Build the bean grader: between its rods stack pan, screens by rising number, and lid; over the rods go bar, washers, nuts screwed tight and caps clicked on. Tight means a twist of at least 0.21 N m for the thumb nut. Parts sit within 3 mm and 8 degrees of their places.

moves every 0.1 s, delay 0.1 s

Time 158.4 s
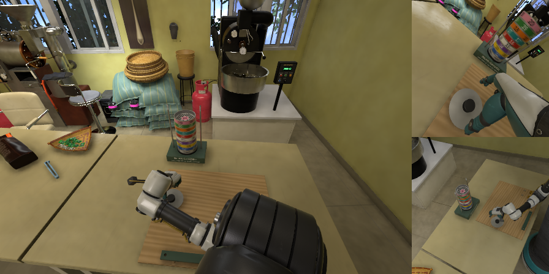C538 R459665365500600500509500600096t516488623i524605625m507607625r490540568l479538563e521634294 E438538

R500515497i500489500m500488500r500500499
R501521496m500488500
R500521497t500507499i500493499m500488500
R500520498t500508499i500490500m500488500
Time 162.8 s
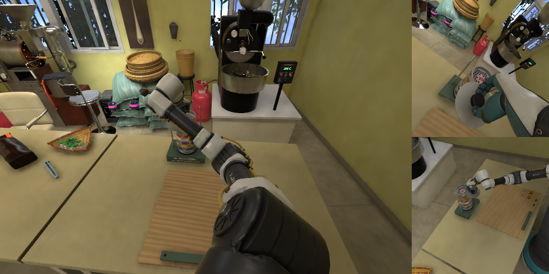C538 R469605417500600499507501600028t515525624i524568625m506568625r490542556l478542551e517596343 E438538

R507494549
R505498543
R503505531
R502511518
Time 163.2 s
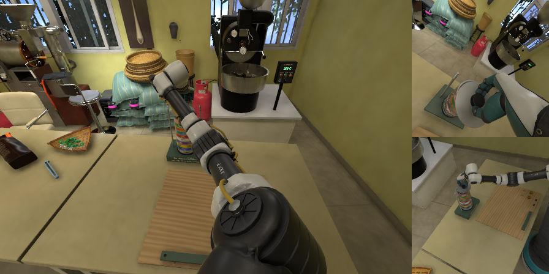C539 R472602435500600498509502600028t515525624i524568625m506568625r490542556l478542551e502586346 E438538

R501512507
hold
hold
hold
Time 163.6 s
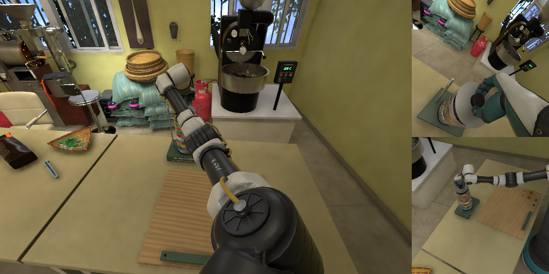C539 R473606443500600499509501600028t515525624i524568625m506568625r490542556l478542551e498583346 E438538

hold
hold
R501498497
R502498496
hold
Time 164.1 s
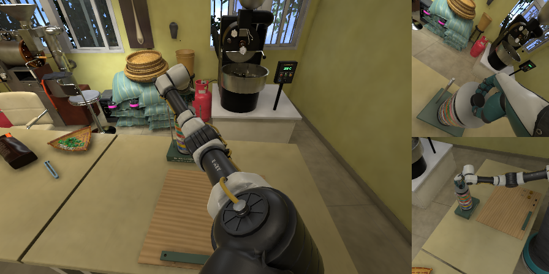C539 R473606443500600500509500600028t515525624i524568625m506568625r490542556l478542551e498583346 E438538

hold
hold
R500502498
R499507498499500500500
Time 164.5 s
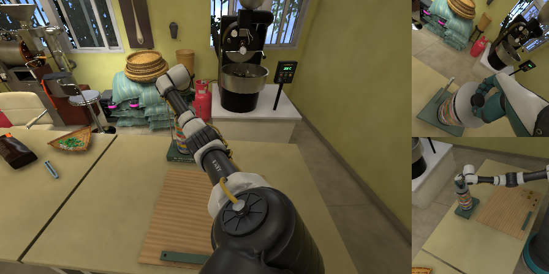C539 R473606443500600500509500600028t515525624i524568625m506568625r490542556l478542551e499584346 E438538

R500510497
R500508497
R501507498
R501506498
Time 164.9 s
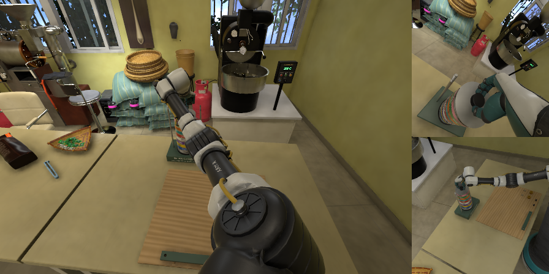C539 R473611443500600499509501600028t515525624i524568625m506568625r490542556l478542551e499585346 E438538

hold
hold
R500500497
R499500497
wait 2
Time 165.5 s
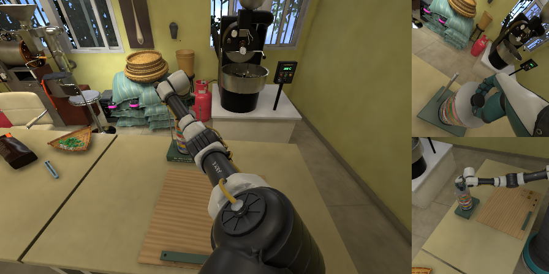C538 R473612443500600499509501600028t515525624i524568625m506568625r490542556l478542551e499586346 E438538

Rt501511498i499494499m500495499
Rt500501500i500499500m500499500
Rt500498500i500502500m500502500
R499499497t500496500i500504500m500504500
R500490497t500490500i500511500m500511500r500499502l500499501
R500480495t500488500i500515500m500515500r500497503l500499504
R501470484500499501500t500491500i500511500m500511500r500499506l500499503
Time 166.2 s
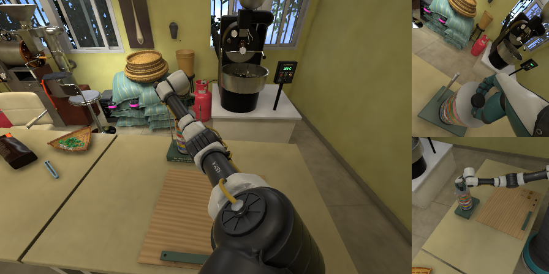C539 R472612442500600498509501600038t515520624i524573626m506573625r490542556l478541551e499586346 E438538

R501471470500497501500t500496500i500504500m500504500l501499505
R500480459500493500500i500499500m500499500r500500504l500500503
R498492453500490500500r500500502l500500503
R494503452499487500500r500500502l500500502
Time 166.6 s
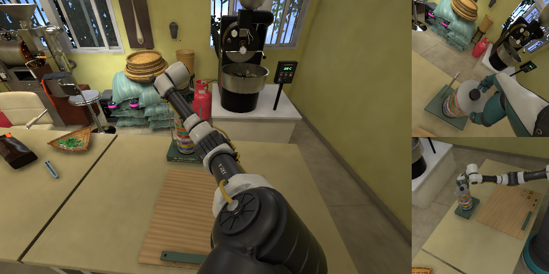C539 R472602433500600499504501600057t515511625i524583626m506583625r490540562l478540556e508589346 E438538

R489510454499483500500r500500502
R484515460499481500500r500500502
R480519468499479500500r500500502l500499501
R478521476499479500500
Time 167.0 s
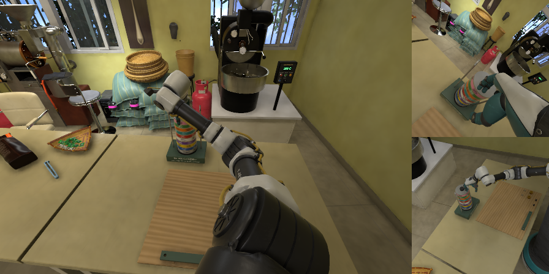C538 R468606416500600500483500599056t515511625i524582626m506582625r490540565l478540558e528592344 E438538

R478522482499479500500
R477523484499480500500l501500501
R478523485500480500500
R478523485500480501500
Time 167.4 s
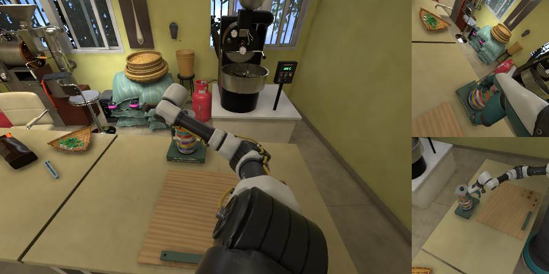C538 R461614409501600499459501591056t515511625i524582626m506582625r490540566l478539559e532595342 E438538

R478523485500480501500
R478522485500480500500
R477522484500479500500
R478522484500480501500
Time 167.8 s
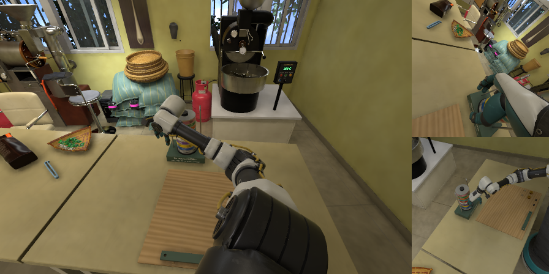C538 R451625402501600499433501574056t515511625i524582626m506582625r490540566l479539560e528601339 E438538

R478522484500480501500
R479521484501480501500
R480521484501480500500
R482521483500480500500
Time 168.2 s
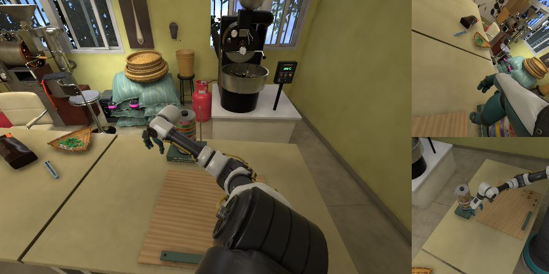C538 R442634396501600500415501552056t515511625i524582626m506582625r490540566l479539560e522607335 E438538

R485520481500480500500
R490518479500480500500
R495516477500480500500
R500514475500480500500
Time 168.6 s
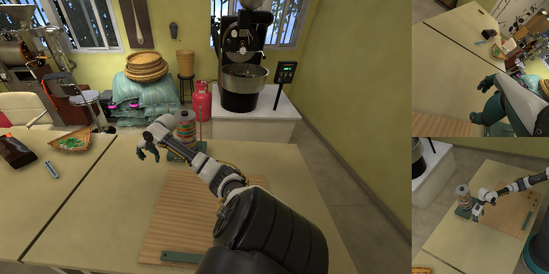C538 R436643390501600500404501527056t515511625i524582626m506582625r490540566l479539560e517611332 E438538

R505513472500479501500
R510511470500479501500
R516510467500480500500
R519508465500480500500
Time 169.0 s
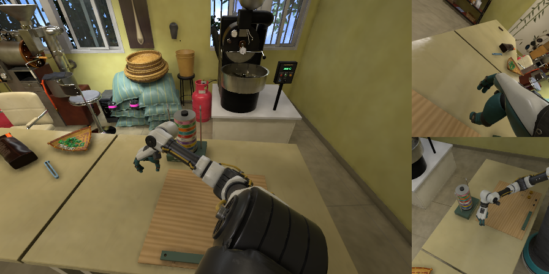C538 R438649379500600501400500498056t515511625i524582626m506582625r490540566l479539560e521612331 E438538

R521507464499480500500
R522507464499480500500
R523507463499480500500
R522507463500480500500
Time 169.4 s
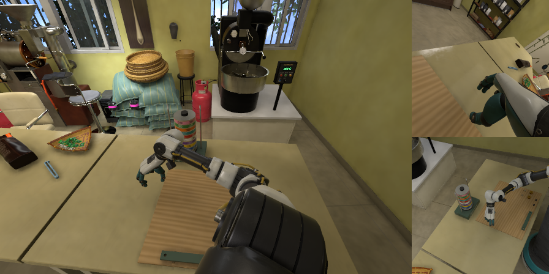C538 R445653366500600501404500471056t515511625i524582626m506582625r490540566l479539560e533610331 E438538

R522507463500480500500
R522507463499480500500
R522507464499480499500
R522507464499480499500
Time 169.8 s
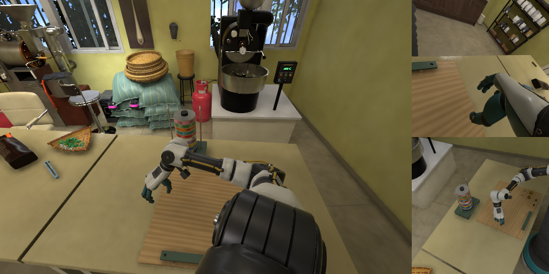C538 R454656351499600501416500445056t515511625i524582626m506582625r490540566l479539560e544605331 E438538

R523507463499479500500
R523507463500479500500
R523507464500480500500
R522507464500480499500
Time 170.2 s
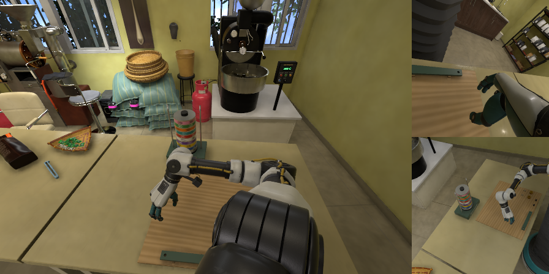C538 R464659337499600501435500424056t515511625i524582626m506582625r490540566l479539560e551601330 E438538

R522507464499480499500
R521507464499480500500
R520508464499480500500
R521508464500480500500
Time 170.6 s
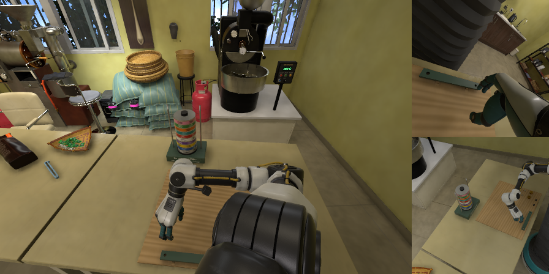C538 R473663323499600501458500409056t515511625i524582626m506582625r490540566l479539560e555602327 E438538

R520507465500481499500
R518506470500483499500
R513504478500487500500
R508502486500492500500
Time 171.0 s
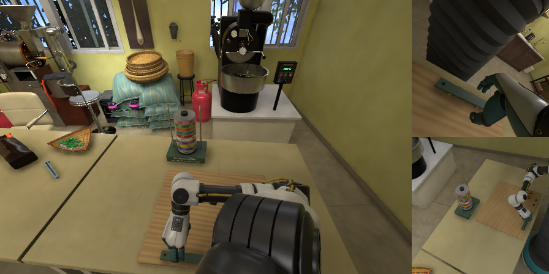C538 R481666310499600500484500401056t515511625i524582626m506582625r490540566l479539560e558610317 E438538

hold
hold
hold
hold
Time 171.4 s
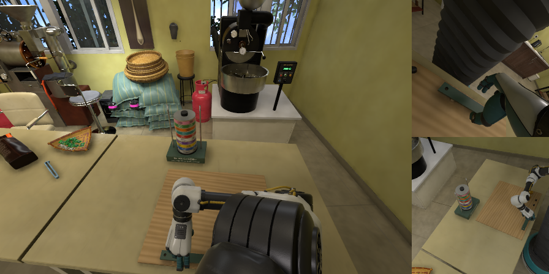C538 R484667306499600500491500400056t515511625i524582626m506582625r490540566l479539560e559612314 E438538

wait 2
R498500500
hold
R498500500
hold
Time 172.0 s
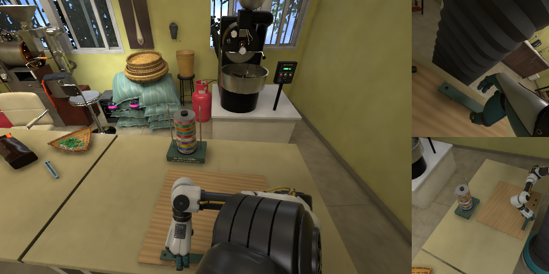C538 R483667307499600500490500400056t515511625i524582626m506582625r490540566l479539560e558613313 E438538

R498499500
hold
R499500499t500503500i500497500m500497500
R499507498500500499500t501507499m500496499r500500499l500500499
R499515497t500502500i500498500m500498500r500500499l500499500
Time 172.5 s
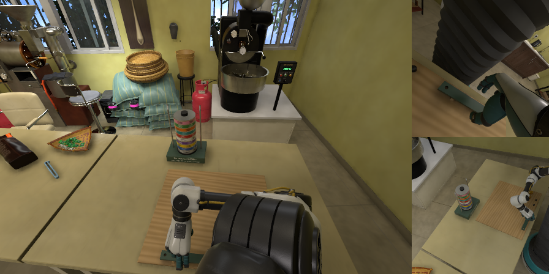C538 R483667307499600500490500400053t515513625i524581626m506581625r490540566l479539560e558613313 E438538

R499519497t500509499i500495499m500495499l500500499
R499521498t500498500i500500499m500500501r500500501l500500501
R499520499i500501500m500501500r500500501
R498517499
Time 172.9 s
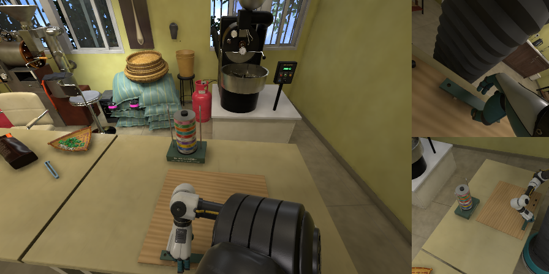C538 R483676306500600500490500400045t515518624i524577625m506578625r490540566l479539560e555620305 E438538

R499510499m500501500
hold
R499500500l500500499
hold
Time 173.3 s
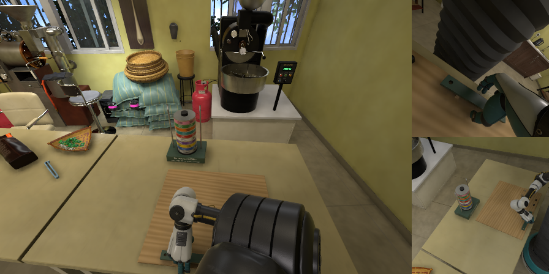C538 R483680306500600500490500400050t515514624i524580625m506579625r490540566l479539560e553623300 E438538

hold
Rt500505500i500495500m500495500
hold
Ri500495500m500495500
Rt500504500i500495500m500495500
Rt500504500i500495500m500495500
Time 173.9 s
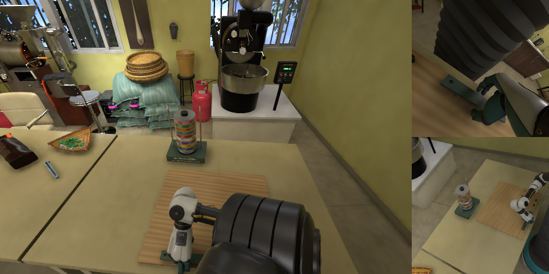C538 R483680306500600500490500400042t515518624i524575625m506575625r490540566l478539559e553623300 E438538

Ri500495500m500495500
Rt500504500i500495500m500495500
Ri500495500m500495500
Rt500504500i500495500m500495500
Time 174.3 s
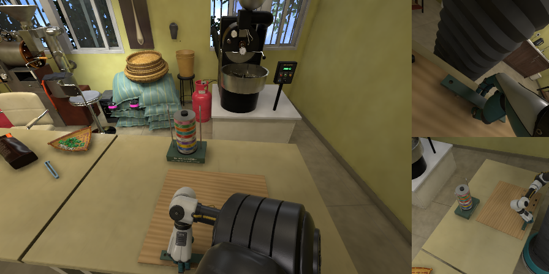C538 R483680306500600500490500400032t515522624i524569625m506569625r490540566l478539559e553623300 E438538

Rt500504500i500495500m500499500
Rt500504500i500494500
Rt500504499i499497499m500497499r500500499
Rt501515496i499492497m500491497r500500497l501500498
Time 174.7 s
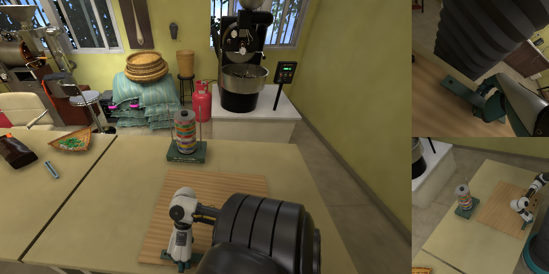C538 R483680306500600500490500400026t515525624i524565626m506566626r490540566l478539559e553623300 E438538

Rt502525492i498488495m500487495
Rt502528490i498486495m500487494r500500497l501500497
Rt503528490i498486495m499486494r500500497
Rr500500497l501500497
Rr500500497
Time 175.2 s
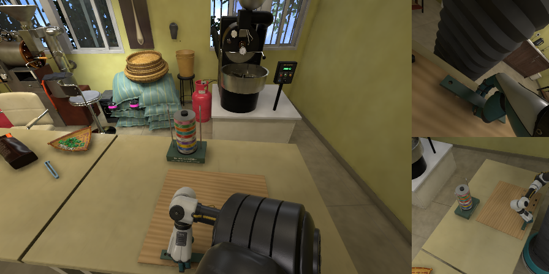C538 R483680306500600500490500400022t515527624i524564625m507564625r490540563l479539556e553623300 E438538

Rr500500497l500500498
R499497499l500500498
R499489499r500501497
R498479500
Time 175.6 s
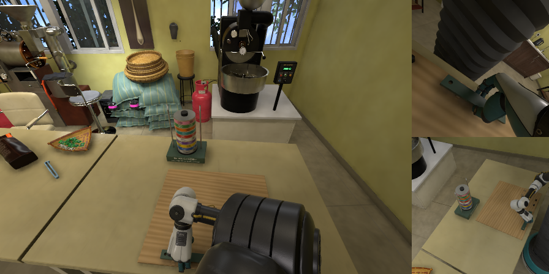C538 R483679306500600500490500400022t515527624i524564625m506564625r490540559l479539554e553623300 E438538

R491469503500504500500l500501499
R483464506500509500500
R474472511499514500500r499501499l500501499
R469484514499518500500
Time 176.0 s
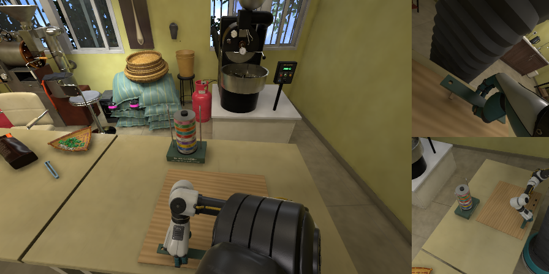C538 R480669307500600501485501401022t515527624i524564625m506564625r491541557l479540552e555617310 E438538

R467492517500520500500
R468493518500521500500m500487495r500501499l500501499
R473494522500521500500
R478494526501520500500
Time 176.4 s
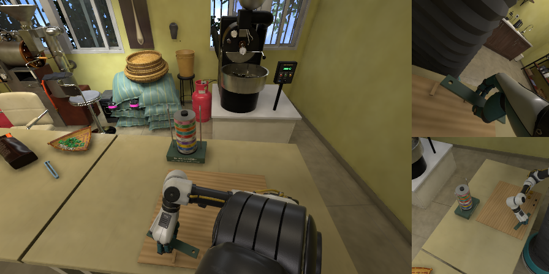C538 R468664314500600500460500409022t515527624i524564625m506564625r490541557l478541552e550617314 E438538

R482493528501520500500
R483493528500520500500
R484493529500521500500
R484493530501521500500
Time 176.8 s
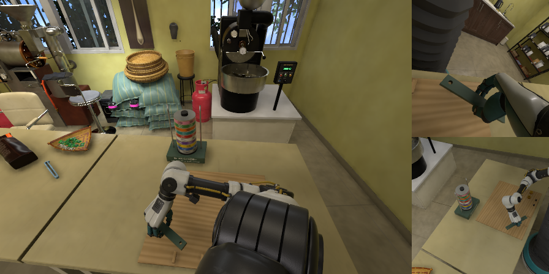C538 R461662325500600500436500423022t515527624i524564625m507564625r490542556l478541551e548614320 E438538

R483492530501521500500
R483493529501520500500
R484493529501520500500
R484493529501520501500
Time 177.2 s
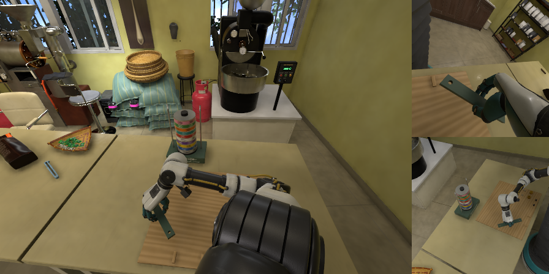C538 R454660337501600500416501445022t515527624i524564625m507564625r490542556l478541551e546612323 E438538

R484492530501521501500
R484492529500521500500
R484492529500521500500
R485492529501520500500
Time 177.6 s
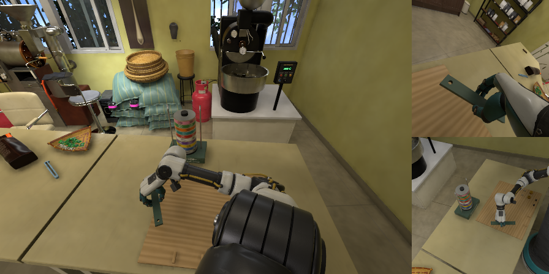C538 R448658349500600500404500471022t515527624i524564625m507564625r490542556l478541551e542613324 E438538

R486491529501520500500
R487489530501521500500
R489486530501521500500
R493482530501520500500
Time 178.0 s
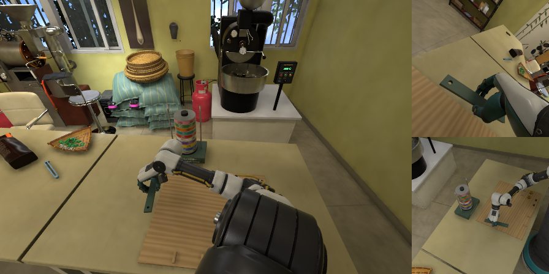C538 R443655361501600500400501499022t515527624i524564625m507564625r490542556l478541551e535616324 E438538

R497477529501520500500
R500473529501520500500
R504467529501521500500
R508462529500521500500
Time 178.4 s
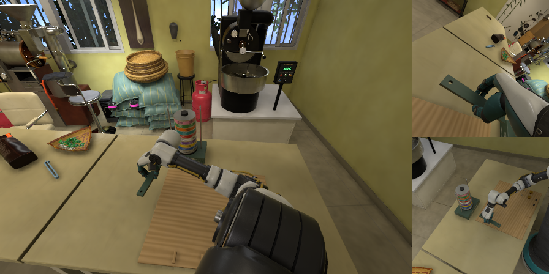C538 R441647374500600500404500527022t515527624i524564625m507564625r490542556l478541551e531614327 E438538

R511457530500520500500
R514456530500520499500
R514456529501520499500
R514456529501521500500
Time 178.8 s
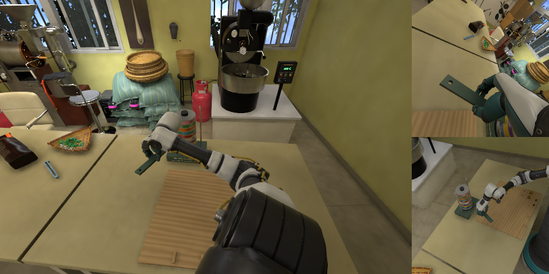C538 R445632386501600500415501553022t515527624i524564625m507564625r490542556l478541551e532605335 E438538

R514454529501521500500
R514454529500520500500
R514454529500520500500
R514455530500521499500t504528490m498486494r500501500
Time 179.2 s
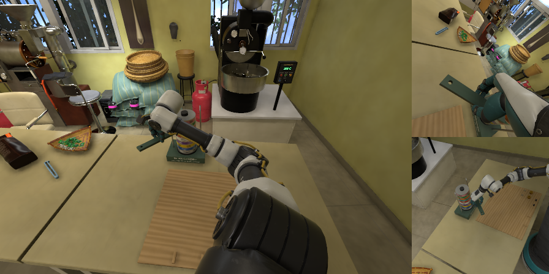C538 R451614398500600500434500575022t515527624i524564625m507564625r490542556l478541551e530597341 E438538

R513455529501521499500
R512455529501520499500
R513456530501520500500
R515458531500520500500
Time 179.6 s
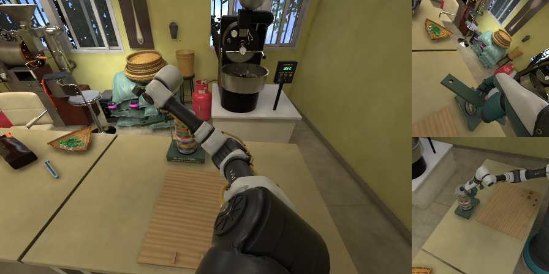C539 R456597411501600500458500591022t516527624i524564625m505563625r490543556l478541551e517593344 E438538

R517463534500521499500
R518470537501520499500
R519481540501519499500
R521492542501517499500
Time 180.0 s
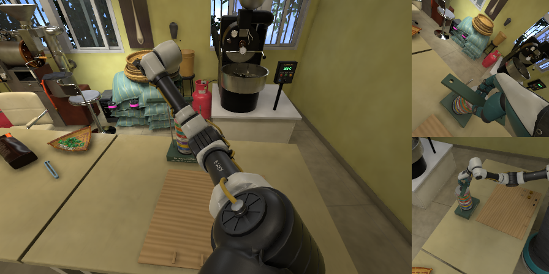C539 R463583425500600499486501599022t517527624i524564625m505563625r490543556l478541551e499583347 E438538

R519502539501514499500
R517509533501511499500
R512514522502507499500
R506517509502503499500
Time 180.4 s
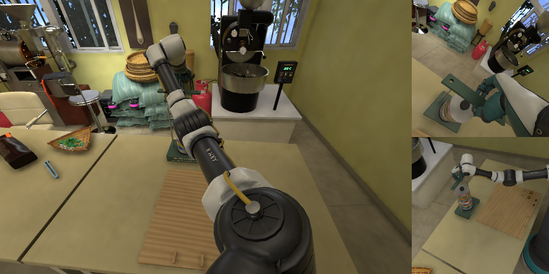C539 R470583441500600498506502600022t517527624i524564625m505563625r490543556l478541551e491569348 E438538

R502513501t501528490
R501506498
hold
hold
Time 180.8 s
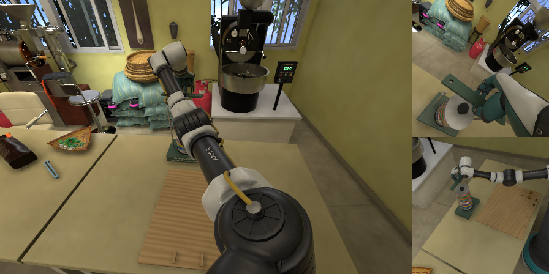C539 R472588444501600499509500600022t516527624i524564625m505563625r490543556l478541551e491570348 E438538

hold
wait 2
R501497496
R502497495
hold
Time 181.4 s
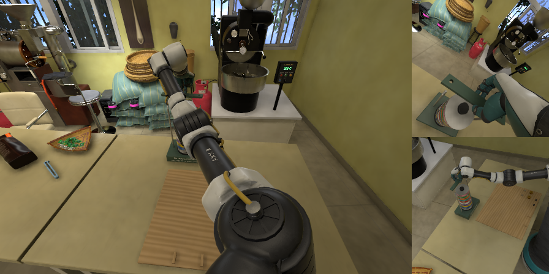C539 R472589444501600500509500600022t516527624i524564625m505563625r490543556l478541551e491570348 E438538

hold
hold
R501502497
R501508496500499500500
R502512496500498500500
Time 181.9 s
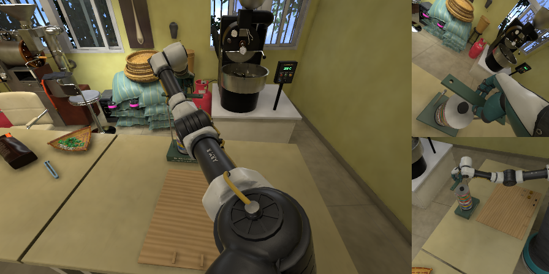C539 R472589444501600500509500600022t516527624i524564625m505563625r490543556l478541551e492572348 E438538

R502512496500498500500
R502511496500498500500
R501510496
R501507497t500528490m501487495
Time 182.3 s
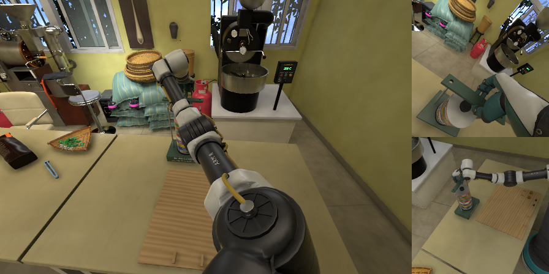C539 R472594443501600499507500600022t516527624i524564625m505563625r490543556l478541551e495577348 E438538

R500505497
R501502497
hold
hold
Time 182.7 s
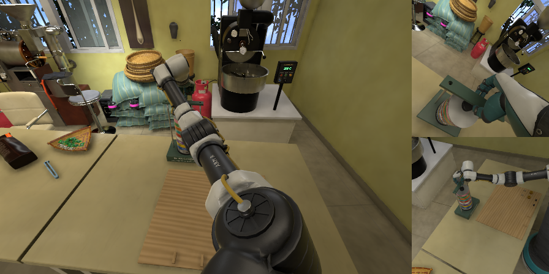C539 R472598443501600499506501600022t514527624i524564625m507564626r490543556l478541551e496579347 E438538

hold
Rt504527490i497487496m499486493
R501498497
R501500497
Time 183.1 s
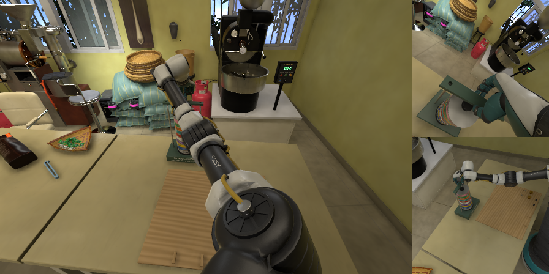C539 R473598443501600499506501600022t514527624i524564625m507564626r490543556l478541551e496579347 E438538

R501503497
R501504497
R501504497
hold
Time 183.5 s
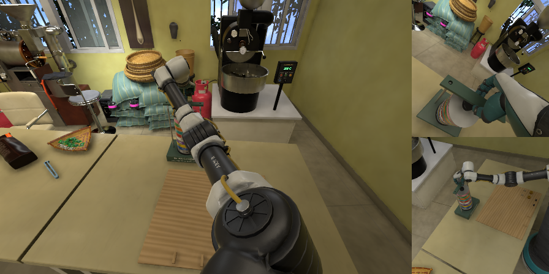C539 R473599443501600500506500600022t515527624i523564625m507564625r490543556l478541551e497580347 E438538

hold
R500495498
R500486498
R500478498
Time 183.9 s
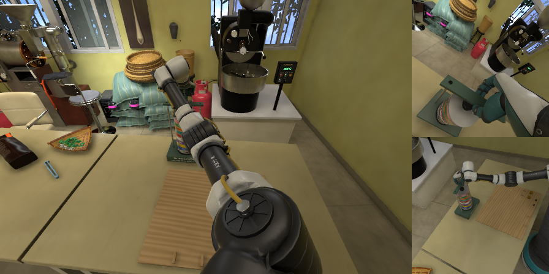C539 R473599443501600499506501600022t515527624i523564625m507564625r490543556l478541551e497580348 E438538

R501473497
R501474497
R501477497
R501485497
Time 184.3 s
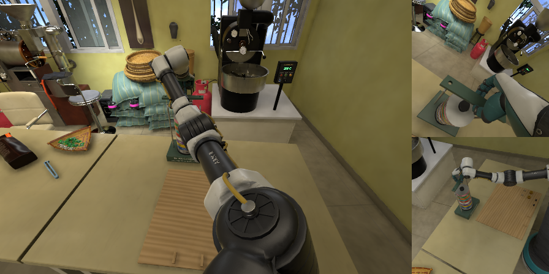C539 R473590443501600499506501600022t515527624i523564625m507564625r490543556l478541551e494575348 E438538

hold
hold
hold
hold
R501502497
